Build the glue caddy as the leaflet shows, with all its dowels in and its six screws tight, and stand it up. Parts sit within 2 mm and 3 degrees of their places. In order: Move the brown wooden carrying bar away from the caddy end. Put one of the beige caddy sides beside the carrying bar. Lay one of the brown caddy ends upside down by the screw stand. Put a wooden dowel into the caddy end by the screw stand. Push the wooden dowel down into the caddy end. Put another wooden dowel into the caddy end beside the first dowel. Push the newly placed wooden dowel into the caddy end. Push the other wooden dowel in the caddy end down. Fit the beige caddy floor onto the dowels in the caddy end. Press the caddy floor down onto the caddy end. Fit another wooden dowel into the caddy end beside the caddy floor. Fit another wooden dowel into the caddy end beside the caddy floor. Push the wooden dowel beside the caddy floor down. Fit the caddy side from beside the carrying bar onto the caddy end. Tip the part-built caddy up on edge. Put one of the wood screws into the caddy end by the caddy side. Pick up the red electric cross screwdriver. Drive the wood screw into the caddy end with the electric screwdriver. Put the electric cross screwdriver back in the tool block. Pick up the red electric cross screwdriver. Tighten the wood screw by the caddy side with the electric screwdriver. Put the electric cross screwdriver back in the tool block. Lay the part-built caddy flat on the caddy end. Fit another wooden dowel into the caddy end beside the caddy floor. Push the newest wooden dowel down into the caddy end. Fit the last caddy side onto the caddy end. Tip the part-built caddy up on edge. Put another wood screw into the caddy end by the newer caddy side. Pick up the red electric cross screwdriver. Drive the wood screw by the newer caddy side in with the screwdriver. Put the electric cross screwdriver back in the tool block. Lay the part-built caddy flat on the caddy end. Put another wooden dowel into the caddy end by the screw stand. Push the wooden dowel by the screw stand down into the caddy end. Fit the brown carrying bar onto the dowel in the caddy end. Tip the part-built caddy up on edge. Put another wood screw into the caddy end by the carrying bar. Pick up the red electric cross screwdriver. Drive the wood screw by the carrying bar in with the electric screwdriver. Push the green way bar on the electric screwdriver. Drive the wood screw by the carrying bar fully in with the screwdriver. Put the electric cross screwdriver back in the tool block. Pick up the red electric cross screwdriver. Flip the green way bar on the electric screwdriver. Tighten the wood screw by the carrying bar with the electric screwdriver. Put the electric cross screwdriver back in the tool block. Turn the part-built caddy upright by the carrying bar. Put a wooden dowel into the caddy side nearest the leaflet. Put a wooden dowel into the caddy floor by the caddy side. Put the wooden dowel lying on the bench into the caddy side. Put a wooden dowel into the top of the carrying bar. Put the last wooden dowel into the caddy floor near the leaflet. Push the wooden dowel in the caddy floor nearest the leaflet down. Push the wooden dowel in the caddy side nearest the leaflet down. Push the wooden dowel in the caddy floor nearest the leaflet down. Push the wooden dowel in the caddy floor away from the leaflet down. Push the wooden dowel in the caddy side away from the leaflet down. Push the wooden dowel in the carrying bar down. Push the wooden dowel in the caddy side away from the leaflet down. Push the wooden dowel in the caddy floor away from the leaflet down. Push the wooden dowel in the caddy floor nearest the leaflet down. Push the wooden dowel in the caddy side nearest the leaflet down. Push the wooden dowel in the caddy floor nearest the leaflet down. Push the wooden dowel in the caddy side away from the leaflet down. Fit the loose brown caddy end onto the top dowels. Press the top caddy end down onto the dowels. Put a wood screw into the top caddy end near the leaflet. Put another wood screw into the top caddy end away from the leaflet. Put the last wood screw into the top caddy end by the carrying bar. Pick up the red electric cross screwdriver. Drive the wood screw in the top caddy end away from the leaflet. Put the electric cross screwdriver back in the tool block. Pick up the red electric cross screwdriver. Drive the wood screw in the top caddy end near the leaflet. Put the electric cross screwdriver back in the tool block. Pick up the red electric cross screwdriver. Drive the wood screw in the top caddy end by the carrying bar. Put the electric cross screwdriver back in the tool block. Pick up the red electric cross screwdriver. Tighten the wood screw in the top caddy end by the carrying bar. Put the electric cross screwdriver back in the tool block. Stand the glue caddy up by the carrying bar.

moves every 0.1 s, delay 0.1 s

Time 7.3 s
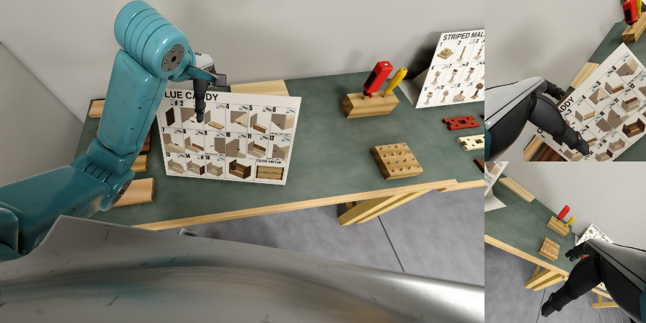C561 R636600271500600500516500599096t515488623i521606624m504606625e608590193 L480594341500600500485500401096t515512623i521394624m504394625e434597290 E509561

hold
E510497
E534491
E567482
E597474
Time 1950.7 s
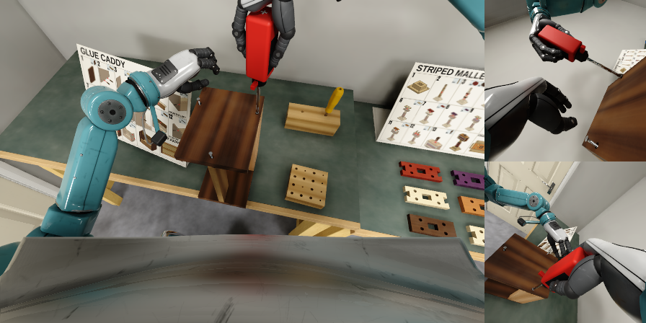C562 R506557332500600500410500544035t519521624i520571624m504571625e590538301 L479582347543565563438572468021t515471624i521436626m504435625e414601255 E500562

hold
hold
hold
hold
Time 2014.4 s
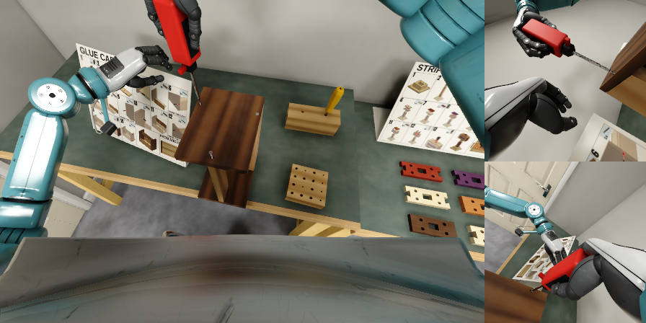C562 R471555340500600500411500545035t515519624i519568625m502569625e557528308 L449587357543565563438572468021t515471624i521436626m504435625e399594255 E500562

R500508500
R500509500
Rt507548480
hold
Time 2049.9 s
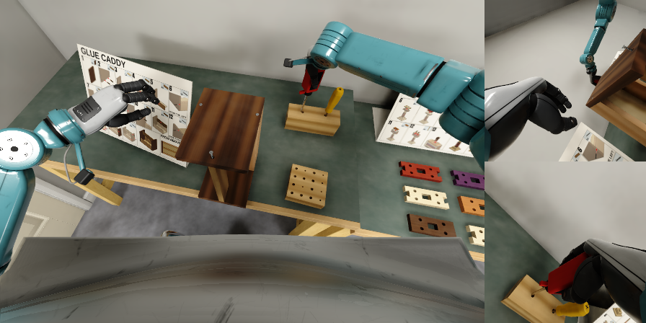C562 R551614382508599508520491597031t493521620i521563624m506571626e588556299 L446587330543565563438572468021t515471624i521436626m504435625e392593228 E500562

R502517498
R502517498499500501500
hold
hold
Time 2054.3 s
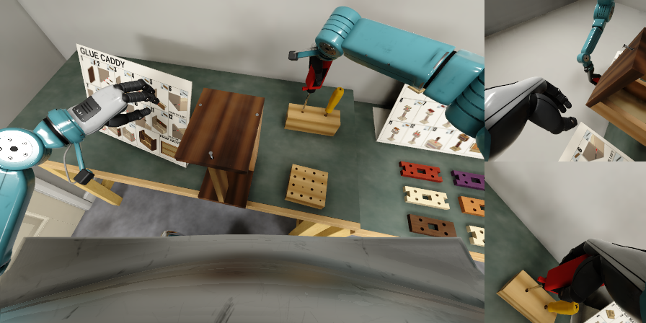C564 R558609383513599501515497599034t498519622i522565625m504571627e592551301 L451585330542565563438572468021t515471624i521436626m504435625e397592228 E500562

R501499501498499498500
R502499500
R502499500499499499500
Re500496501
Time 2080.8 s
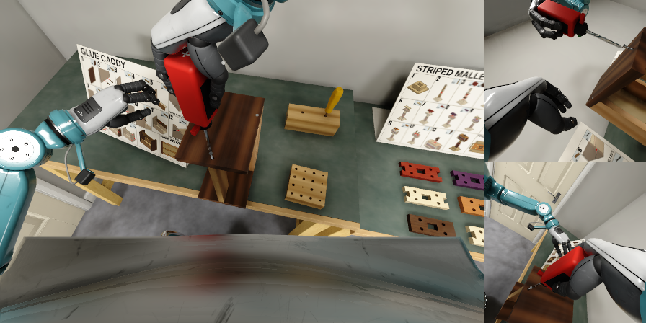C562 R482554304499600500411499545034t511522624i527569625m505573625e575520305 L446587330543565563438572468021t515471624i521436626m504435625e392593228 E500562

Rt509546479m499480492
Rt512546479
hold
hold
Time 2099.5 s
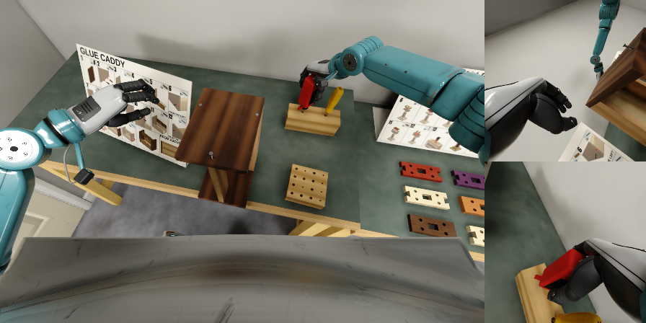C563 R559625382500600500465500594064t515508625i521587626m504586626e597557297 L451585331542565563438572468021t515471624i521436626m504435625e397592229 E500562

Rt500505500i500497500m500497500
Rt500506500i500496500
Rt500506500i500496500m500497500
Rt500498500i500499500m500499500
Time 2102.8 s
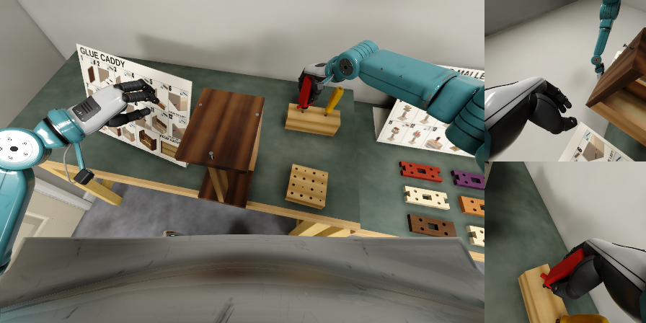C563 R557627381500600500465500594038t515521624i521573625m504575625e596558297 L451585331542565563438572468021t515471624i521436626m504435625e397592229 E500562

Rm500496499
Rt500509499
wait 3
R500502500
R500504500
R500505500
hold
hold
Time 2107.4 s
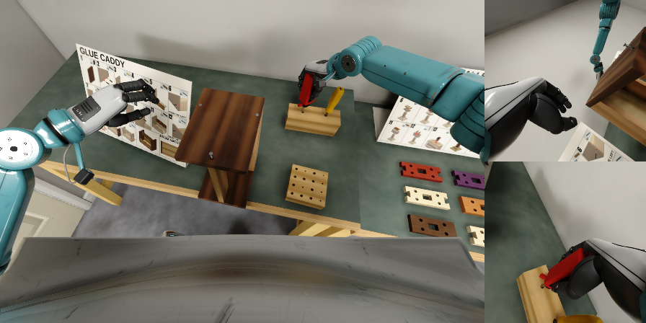C564 R557622381501600500465500594035t515522624i526570625m505574625e598555296 L451585330542565563438572468021t515471624i521436626m504435625e397592228 E500562

R499477500e505486502
R499477500t508547478
R498477499
R499478499
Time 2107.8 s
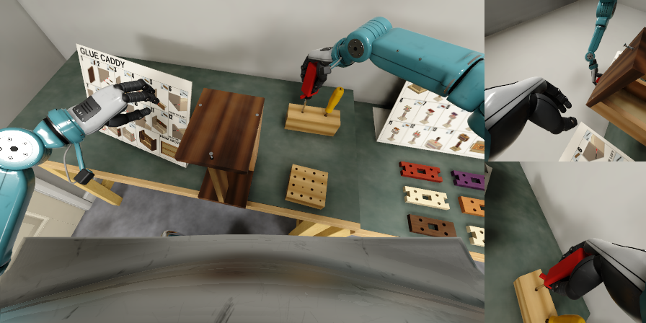C564 R557613381501600500465500594035t515522624i526571625m505574625e600551297 L451586330542565563438572468021t515471624i521436626m504435625e397592228 E500562

R499479500
R500482501
R500486500
R500489500
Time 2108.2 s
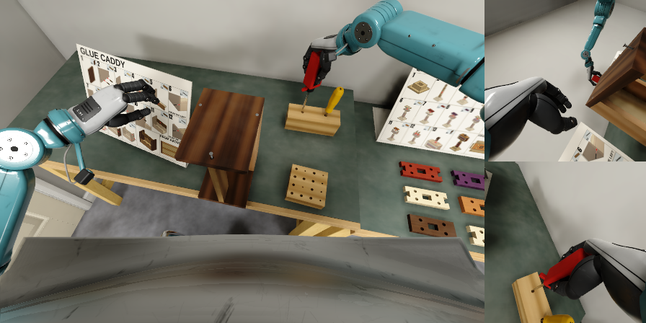C564 R557605381500600500465500594035t516521624i526570625m505573625e602548297 L451586331542565563438572468021t515471624i521436626m504435625e398592229 E500562

R500492499
R500489498500499500500t508548478i494469488
R499483497500498500500
R500474495500496500500
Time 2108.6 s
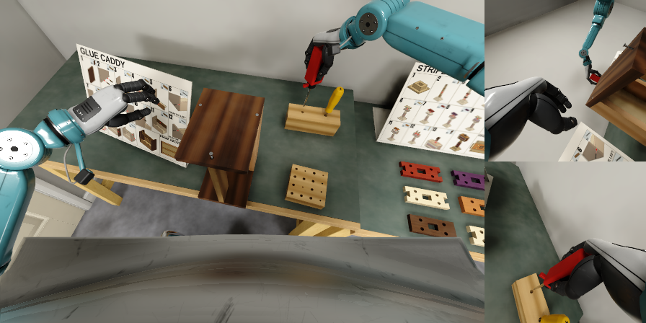C564 R557601381500600500464500593035t519522624i521572625m504572625e603546297 L451586331542565563438572468021t515471624i521436626m504435625e398592228 E500562

R500467494500495500500
R500464494500495500500e508482498
R500464494500495500500t501547478i500468488e507482498
R499464494500495500500e505484498
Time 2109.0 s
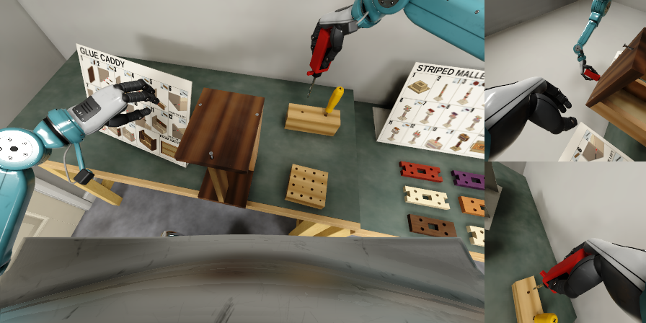C564 R557588378501600500458500591034t522522624i520572625m504571625e606541296 L451585331542565563438572467021t515471624i521436626m504435625e397592229 E500562

R499464494499495500500e503485499
R499464494499495500500e502485499
R498464494500495500500t500547477i497468487m501485494e502485499
R497465493500495500500
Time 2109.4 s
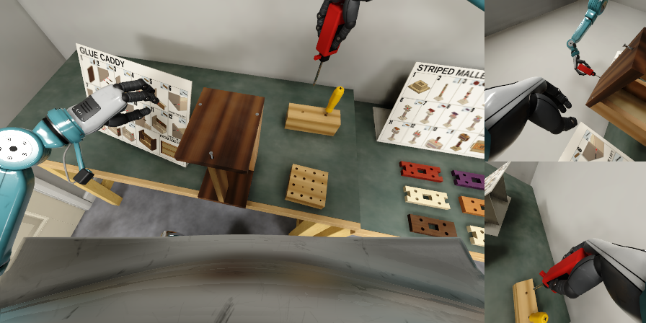C564 R557573376500600500451500587034t521522624i524572625m504571625e607534295 L451585331542565563438572468021t515471624i521436626m504435625e397592229 E500562

R496470491499495500500t500547478
R492474488500495501500
R488480483500495500500t505547478i490469487
R484486478500495500500
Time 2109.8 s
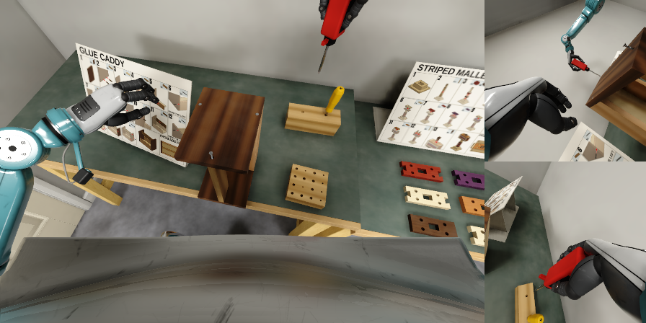C564 R554560371500600500444500583035t514522624i530569625m507574625e608528295 L451585330542565563438572468021t515471624i521436626m504435625e397592229 E500562

R480488476500495500500t508547478
R478491474500495500500
R477493473500495500500
R478494473499495500500
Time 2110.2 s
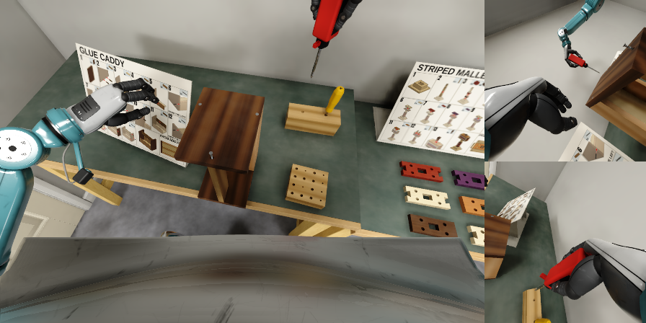C564 R545556361500600500438500579035t516522624i523571625m505573625e610527293 L451585330542565563438572468021t515471624i521436626m504435625e397592229 E500562

R479492474499495500500e500493499
R478491474500495501500e499492500
R477490474500495501500
R477492474499494500500
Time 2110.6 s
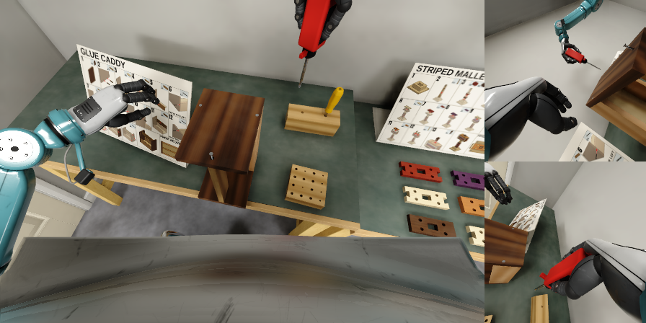C563 R536554349500600500433500574035t516522624i523571625m505573625e610525293 L451586330542565563438572468021t515471624i521436626m504435625e398592229 E500562

R477491474499494500500
R477493473500495500500
R476492473500495500500
R476492473500495500500
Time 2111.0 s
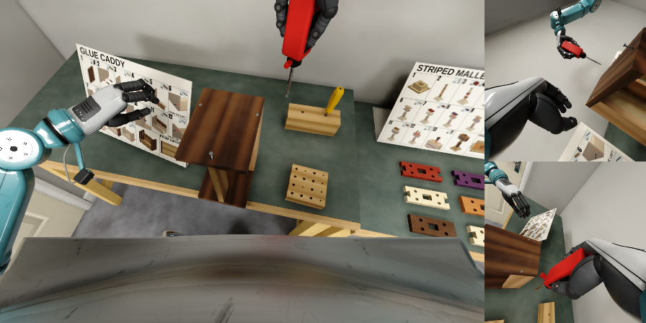C564 R525550336500600500426500568035t516522624i523571625m505573625e607522295 L451585330542565563438572468021t515471624i521436626m504435625e397592229 E500562

R477492474499495500500
R477492475499495500500
R477492475500495500500e488490506
R477492475500495500500e487489506
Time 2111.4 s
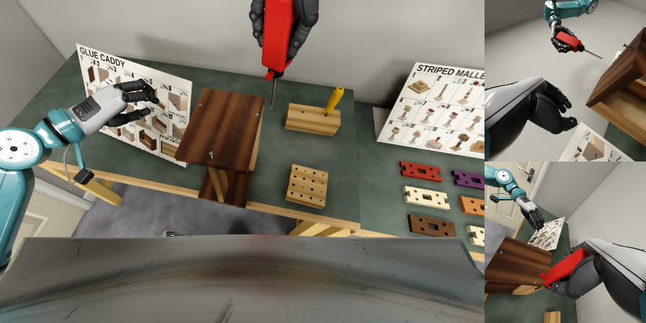C564 R515547325500600500422500562035t516522624i523571625m505573625e602519298 L451585331542565563438572467021t515471624i521436626m504435625e397592229 E500562

R477493474500495500500e486489506
R477493475500495501500
R478494476500495501500
R476497477500494500500t507547477i497468487
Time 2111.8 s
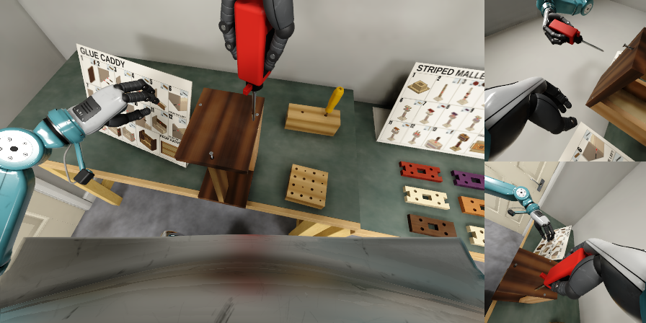C563 R506545316500600500418500557035t516522624i523571625m505573625e597516300 L451585331542565563438572468021t515471624i521436626m504435625e397592229 E500562

R474502478500494500500
R472505482499495500500
R472507486499495500500t507547478i493468486
R475508489500495500500
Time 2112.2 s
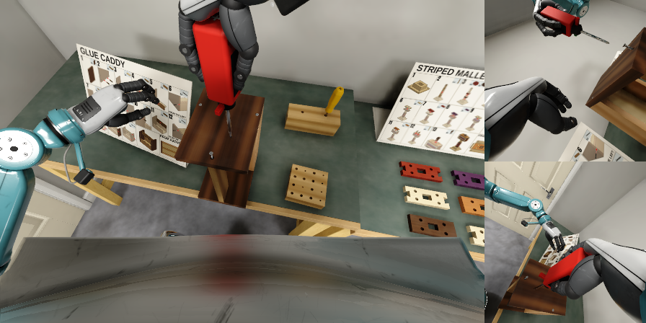C563 R493547307501600499413501549035t517521624i527570625m506573625e585514305 L451585331542565563438572467021t515471624i521436626m504435625e397592229 E500562

R481507490500496501500
R487504493500497501500
R491501496
R495500498500499500500
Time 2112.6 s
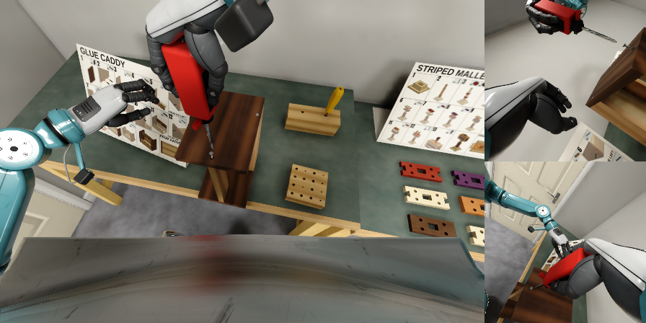C564 R487549304500600499411500545035t518521624i527570625m506573625e579515306 L451585331542565563438572468021t515471624i521436626m504435625e398592229 E500562

hold
hold
hold
R500501499
R499503499
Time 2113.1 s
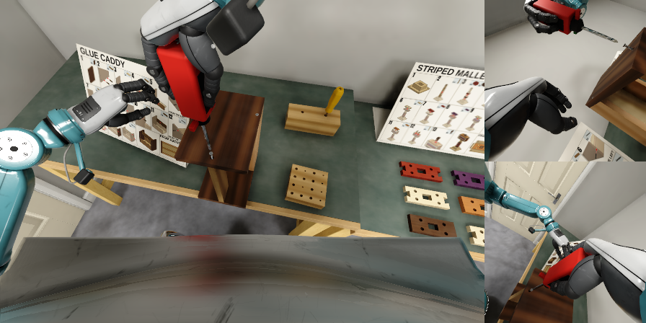C564 R486549303500600499411500545035t518521624i527570625m506573625e578515306 L451585331542565563438572468021t515471624i521436626m504435625e397592229 E500562

R498504499
R499503500t508547478i493467486
R499503500
R499503500
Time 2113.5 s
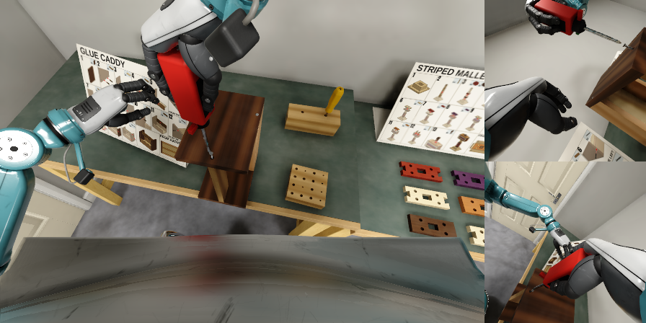C564 R486551303500600499411500545035t520521624i522571625m505572625e578516307 L451585331542565563438572468021t515471624i521436626m504435625e397592229 E500562

R499502499t503548477i500470488m501487495
Rt499547477i502470489
Rt496546478i504471490
hold
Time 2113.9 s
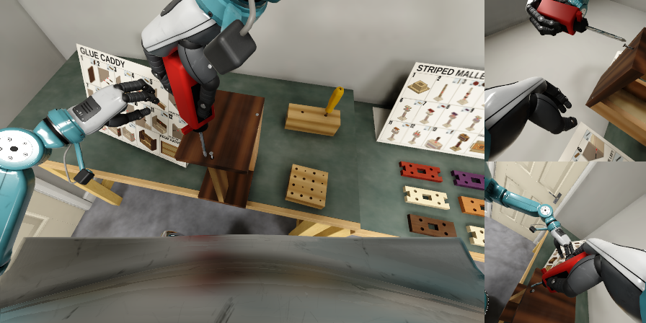C564 R485552303500600499411500545032t527523624i516572625m504569624e578516307 L451585331542565563438572468021t515471624i521436626m504435625e398592229 E500562

Rt494545479i503469489
Rt494545479i502468488
Rt494545478
hold
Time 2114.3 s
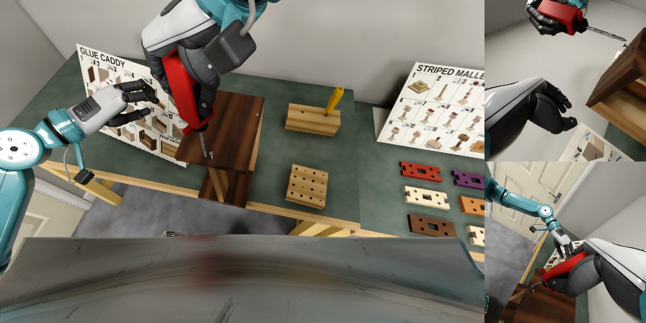C564 R485552303500600499411500545034t522523624i520573625m506571625e578516307 L451585331542565563438572468021t515471624i521436626m504435625e397592229 E500562

Rt496545479
R501499501
R502499501
R502499501
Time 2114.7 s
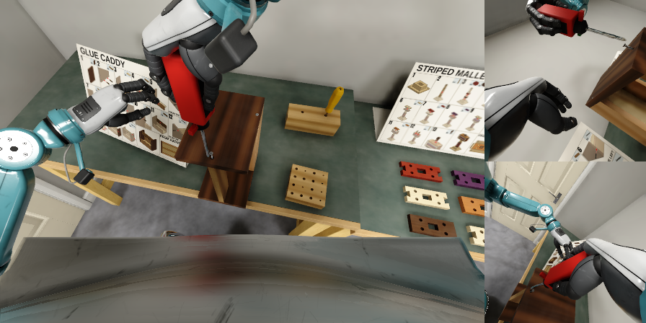C564 R486552303500600499411500545035t512523624i521572625m507574625e578516307 L451585331542565563438572468021t515471624i521436626m504435625e397592229 E500562

R501498501
Rt508545479m499482494
R500499500
hold
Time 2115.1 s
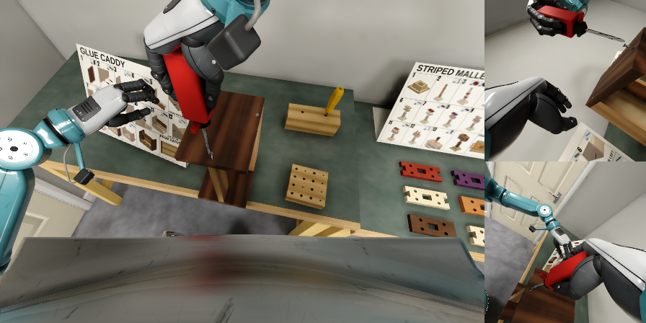C564 R486552304500600499411500545035t512523624i522572625m507574625e579516307 L451585331542565563438572468021t515471624i521436626m504435625e397592229 E500562

hold
R499499502t509545479
R499499503
R498499502
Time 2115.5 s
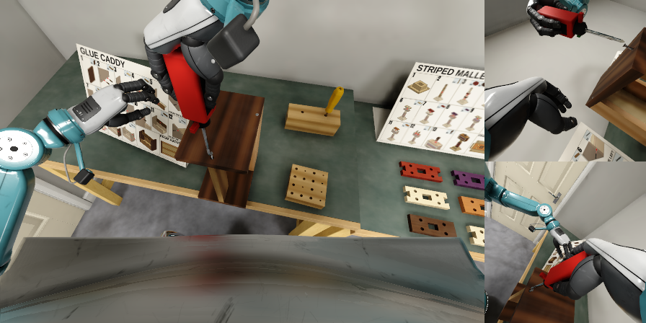C564 R486552304500600499411500545035t514523624i522572625m507574625e578517307 L451585331542565563438572468021t515471624i521436626m504435625e397592229 E500562

hold
hold
R500499500
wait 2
R501499501t508546479i498468487
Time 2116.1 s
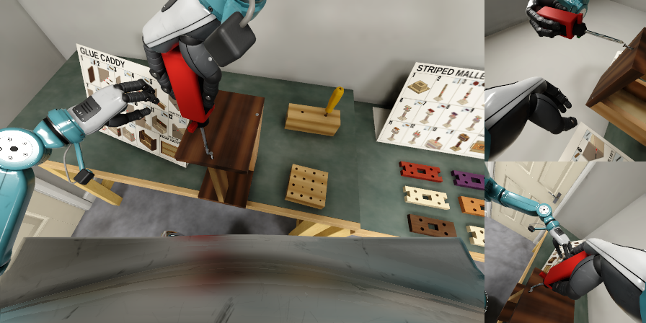C564 R485552305500600499411500545035t514523624i522572625m507574625e578517307 L451585331542565563438572468021t515471624i521436626m504435625e397592229 E500562

R503500501
R503500501
R502499501i505470489m501485495
hold
